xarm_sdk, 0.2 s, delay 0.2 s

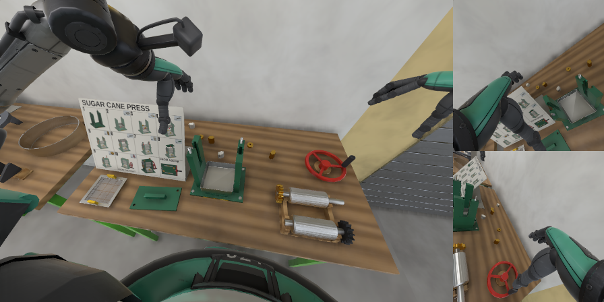R 464 -341 341, 11 21 -97, 71 67 23, 96, tips 15 -12 123, 21 106 124, 4 106 125, -13 107 122, -28 104 102. L 376 180 357, 0 1 -100, -100 -2 0, 96, tips 15 35 107, 21 -129 108, 4 -129 109, -13 -130 105, -30 -123 86. Base. Head 10 48. Camera 95 13 574, 63 12 -77, 17 -98 -1
right.set_servo_cartesian([463.7, -341.0, 341.1, 166.8, -4.1, 134.5])
right.set_gripper_position(850)
right.move_thumb(15.0, -12.0, 123.1)
right.move_index(21.1, 105.7, 124.2)
right.move_middle(4.0, 106.3, 125.3)
right.move_ring(-12.5, 106.7, 121.6)
right.move_little(-28.1, 104.4, 102.2)
left.set_servo_cartesian([375.7, 179.7, 357.0, 179.9, 0.4, -88.7])
left.set_gripper_position(850)
left.move_thumb(15.1, 35.3, 106.8)
left.move_index(20.9, -128.6, 108.0)
left.move_middle(3.6, -129.2, 109.2)
left.move_ring(-12.8, -130.2, 105.1)
left.move_little(-30.1, -123.3, 85.5)
base.move(0.0, 0.0, 0.0)
head.move(10.0, 48.1)

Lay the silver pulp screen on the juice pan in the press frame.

right.set_servo_cartesian([462.9, -340.2, 341.4, 166.8, -4.0, 134.5])
right.move_thumb(14.9, -11.9, 123.1)
right.move_index(21.1, 105.6, 124.3)
left.set_servo_cartesian([346.4, 282.1, 371.4, 179.7, 0.5, -88.6])
left.move_thumb(15.2, 35.4, 106.8)
left.move_index(20.9, -129.3, 107.2)
left.move_middle(3.7, -128.8, 109.2)
left.move_little(-30.2, -124.7, 83.6)
base.move(0.1, -0.1, 0.0)
